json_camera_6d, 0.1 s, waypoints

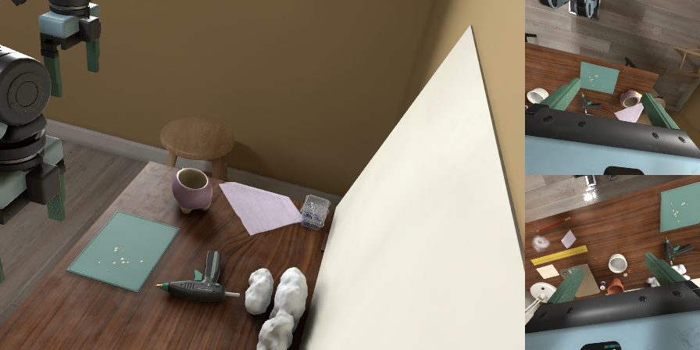R -286 78 631, -13 82 56, 27 -52 81, 110. L -337 -177 935, -13 82 56, 26 -52 82, 110. Camera 753, 13 -82 -56
{"right": {"position": [-0.286, 0.078, 0.631], "rotation": [-0.956, -0.253, 0.151, 0.265, -0.515, 0.815], "gripper": 0.110}, "left": {"position": [-0.337, -0.177, 0.935], "rotation": [-0.956, -0.252, 0.150, 0.264, -0.516, 0.815], "gripper": 0.110}}

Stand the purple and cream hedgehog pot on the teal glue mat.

{"right": {"position": [-0.286, 0.079, 0.631], "rotation": [-0.956, -0.253, 0.151, 0.265, -0.515, 0.815], "gripper": 0.110}, "left": {"position": [-0.336, -0.178, 0.937], "rotation": [-0.956, -0.252, 0.151, 0.265, -0.516, 0.815], "gripper": 0.110}}
